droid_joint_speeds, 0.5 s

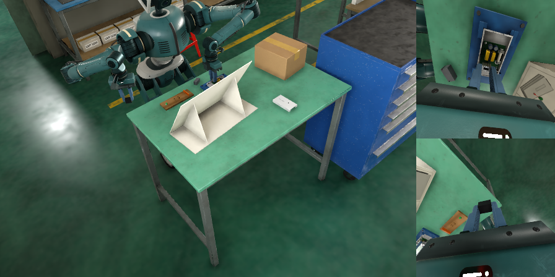R joints 113 88 -87 122 -75 111 -114, 312 -390 973, 0 0 -100, -50 -87 0, 27. L joints 106 33 -106 125 -82 77 -1, 335 89 852, 0 0 -100, 100 0 0, 18. Torso joints 280. Base. Camera 1579 -762 1943, -59 37 -72, 60 79 -9

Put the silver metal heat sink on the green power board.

[0.00, 0.00, 0.00, 0.00, 0.00, 0.00, 0.00, 1.00, -0.02, 0.00, -0.02, 0.00, -0.03, -0.01, 0.01, 1.00, 0.000, 0.000, 0.000, 0.000]
